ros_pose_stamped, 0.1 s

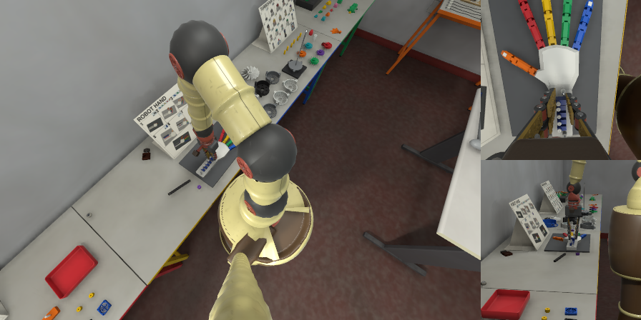R 406 -88 61, 0 0 -100, -100 -9 0, 22. Camera 14 144 973, 26 -31 -91, -77 -64 0
pose: {position: {x: 0.4065, y: -0.0880, z: 0.0607}, orientation: {x: -0.737, y: 0.676, z: -0.002, w: 0.000}}
gripper: {position: 0.0220}

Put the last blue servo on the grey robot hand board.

pose: {position: {x: 0.4073, y: -0.0879, z: 0.0593}, orientation: {x: -0.737, y: 0.676, z: -0.002, w: 0.000}}
gripper: {position: 0.0000}
